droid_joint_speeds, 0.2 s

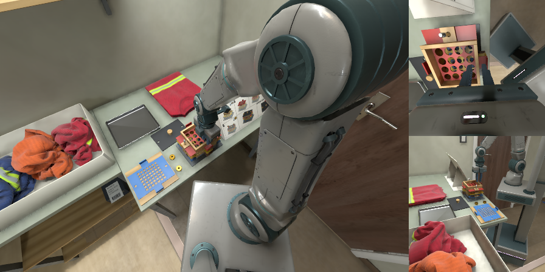R joints -40 10 -7 135 2 35 77, 338 182 135, 0 0 -100, -72 -69 0, 22. Torso joints 505. Base. Head 6 57. Camera -7 157 703, 54 5 -84, 10 -100 0

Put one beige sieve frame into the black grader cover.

[0.02, 0.09, 0.02, 0.08, 0.06, -0.18, -0.02, 0.85, 0.000, 0.000, 0.000, 0.00, 0.00, 0.00]
